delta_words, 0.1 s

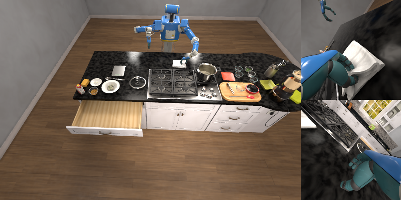R -22 1252 1956, 0 100 0, -4 0 -100, 55, tips 15 12 125, 21 81 125, 4 82 126. L 477 1409 1750, -10 98 -18, 99 7 -15, 25, tips 16 -29 123, 21 -67 124, 4 -71 124. Base. Camera 2349, -1 79 61, 100 1 0

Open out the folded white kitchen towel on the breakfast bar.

R right 0 open 1t501500500i500500500m500500500 L left 5 away 1 tipaway 0 close 8t500495499i500503499m500504500 B500500500
